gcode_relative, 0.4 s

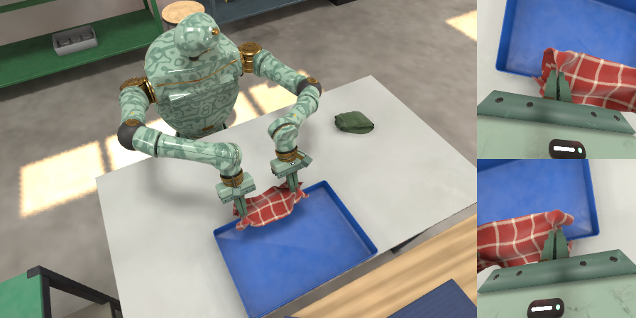R 708 -66 137, 48 1 -88, 2 -100 0, 3. L 703 125 136, 48 2 -88, 1 -100 -1, 3. Base. Camera 1066 -213 992, -53 21 -82, 42 91 -4

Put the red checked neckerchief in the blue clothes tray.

T1 G91 G1 X43.5 Y11.0 Z-62.1 A-0.3 B-1.9 C-0.1 S0.0
T2 G91 G1 X45.3 Y10.7 Z-62.8 A0.0 B-2.1 C-0.5 S0.1
